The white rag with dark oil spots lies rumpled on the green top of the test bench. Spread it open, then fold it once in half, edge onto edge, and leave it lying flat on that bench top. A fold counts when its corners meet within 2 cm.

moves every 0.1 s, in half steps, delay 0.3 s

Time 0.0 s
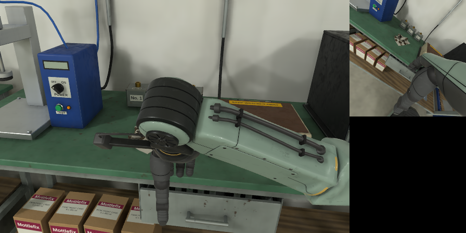C525 R501593359500600500514500599115t519487648i527625649m505626650r484626645e583560333

hold
Rm500498500
Ri497500500m500477498r500488501
Ri495500500m501448482r500451492
Ri493500499m502437455r502431465
Rm502456451r503443438
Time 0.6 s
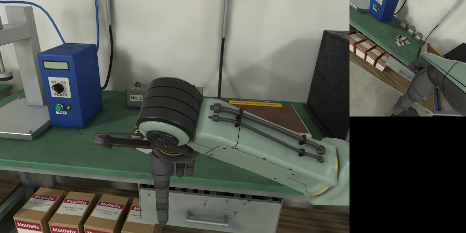C525 R501593359500600500514500599115t519487648i527625649m505625650r484626645e583560333

Rm502482467r504475447
Rm501496487
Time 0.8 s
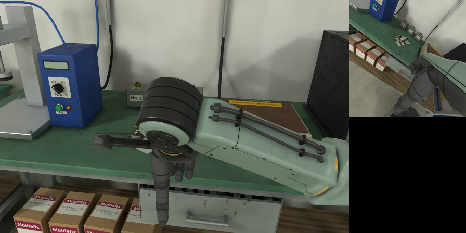C525 R501593359500600500514500599105t519487648i524625649m505596645r484604646e583560333

Rm500499493r500500492
Ri500501500m500500494
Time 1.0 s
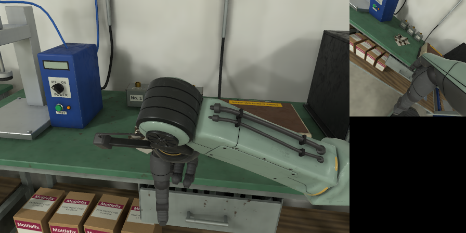C525 R501593359500600500514500599083t519487647i520622650m507557607r486553608e583560333

R498490520500496500500t500503501i500497500
R495476553500492500500t500507501i500493500
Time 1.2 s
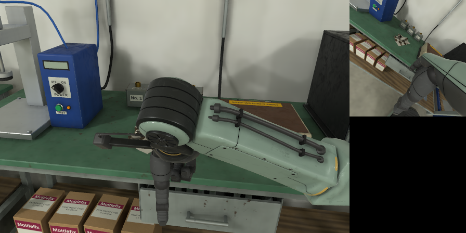C525 R501593359500600500514500599081t520487647i520621650m508553595r487548582e583560333

R493464580497488500500t500510501i500491500
R491458594497484500500t500510500i500491500
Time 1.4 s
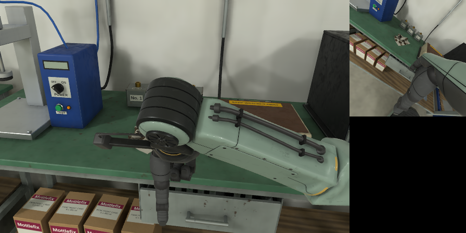C525 R501593359500600500514500599081t520487647i520621650m508553591r487548580e583560333

R488454597498484499500t500510500i500491500
R489454595498484499500t500510500i500490500
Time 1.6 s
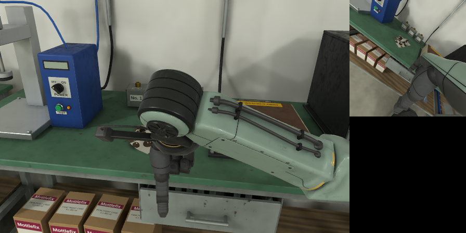C525 R500590365500600500511500599075t520490648i520616650m508553590r487548580e582560335

R489454595499484502500t500511500i500490500
R488454597499484502500t500511500i500489500
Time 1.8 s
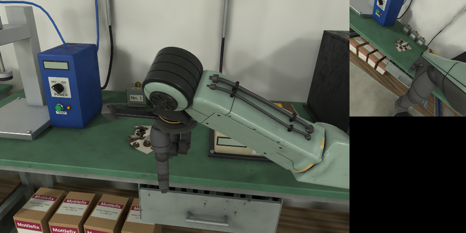C525 R499586375501600498504502600065t520498649i520610650m508553590r487548580e581559340

R490456598500484500500t500511500i500489500
R487456598500484500500t500510500i500489500
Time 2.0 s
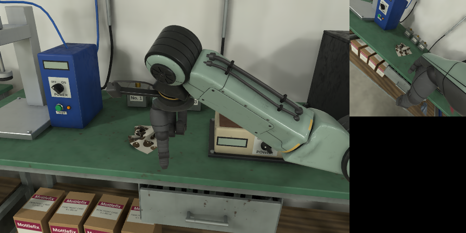C525 R498581386502600497498503600055t520504649i520604650m508553590r487548580e579557345

R488454597499484502500t500510500i500495500
R491454596499484502500t500504500i500499500
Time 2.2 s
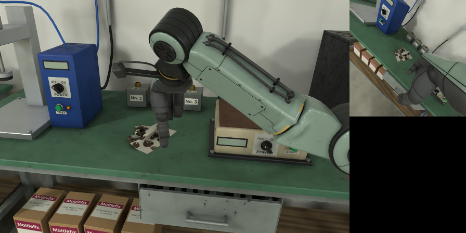C525 R496576396502600497492503600045t520511649i520597650m508553590r487548580e578555351

R491454596499484502500t500506499i500491499m500500499r500500499
R488452597499484502500t500499500i500498500m500500501r499500500
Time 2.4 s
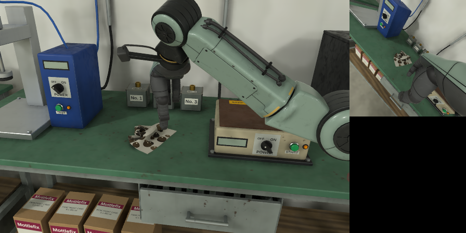C525 R495571407502600496486504599034t520518649i520590650m508553589r487548580e576551357

R488454597499484502500t500502500i500499500m500500501r499500500
R491454596500484500500t500505499i500496499m500501500r500501500
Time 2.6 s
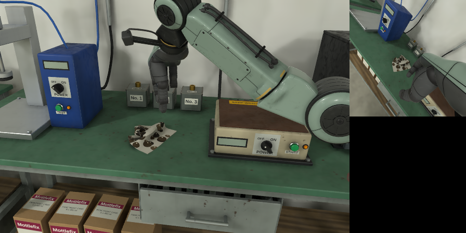C525 R494566418502600496479505598029t520523649i520588650m508552589r487548580e574547364

R491454596500484500500t501515497i502485497m500500496r501500497
R488454597499484502500t500501500i500502500m499500500r501500500
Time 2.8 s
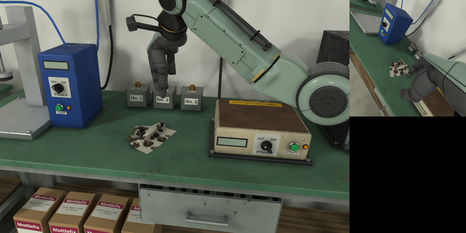C525 R492560429503600495473506596025t520524648i520584650m508552589r487548579e572541371

R490458591499486502500i499507501m500500501
R491462579500488503500m500500502r500500502
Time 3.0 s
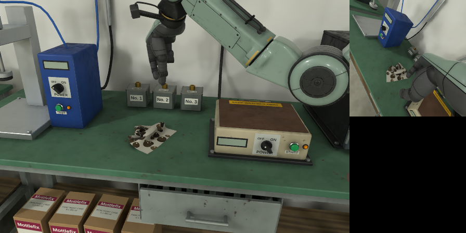C525 R491556440504600494467507594024t520526648i520584650m508553590r486548579e570535378

R492474553500492503500
R497488522
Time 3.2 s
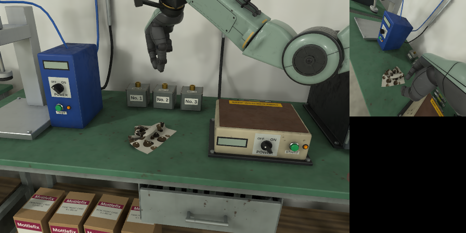C525 R490551450504600494461507592013t520533647i521577648m508552587r487548578e569527385

hold
hold
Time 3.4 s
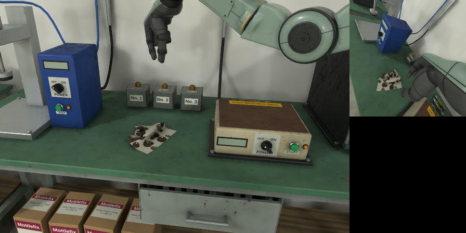C525 R489546460505600493457508590022t520527648i520585650m508553589r487548579e569518391

hold
hold
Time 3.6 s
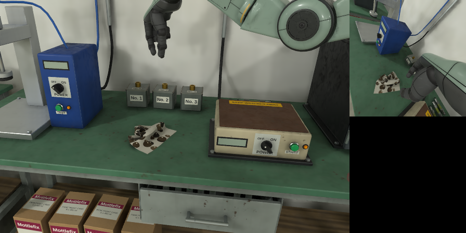C525 R489545463504600493455508589023t520527648i520585650m508553589r487548580e569515393

hold
R501504498
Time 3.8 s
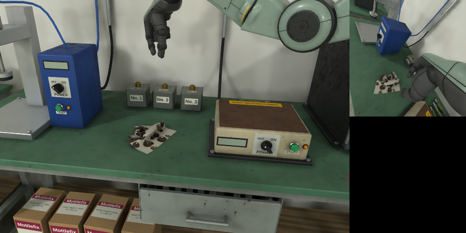C525 R489545463504600494456507589023t520527648i520585650m508552589r487548580e569516393

R500512497e500514500
R498522499e500524500
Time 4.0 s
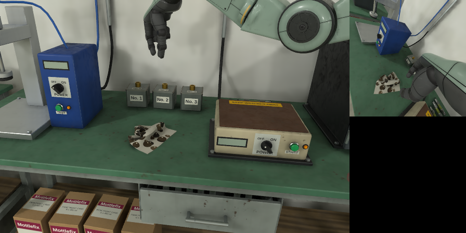C525 R489545463504600494456507589023t520527648i520585650m508552589r487548580e569516393

R500530500e500532500
R502534501e502538501
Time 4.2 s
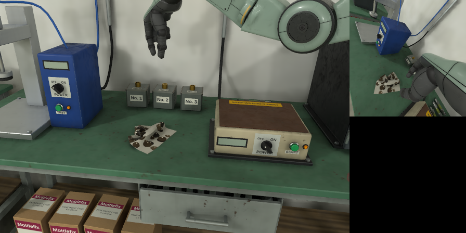C525 R489545463504600494456507589023t520527648i520585650m508552589r487548580e569516393

R502544501e502544501
R500550500e503548500
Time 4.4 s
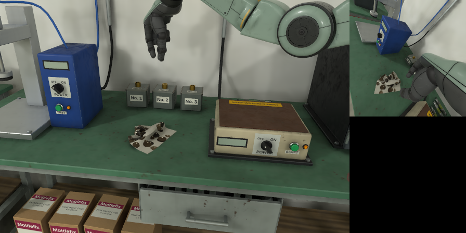C525 R489548462504600494456507589023t520527648i520585650m508552589r487548580e569519393

R500556500e503550500
R500550500e501548498
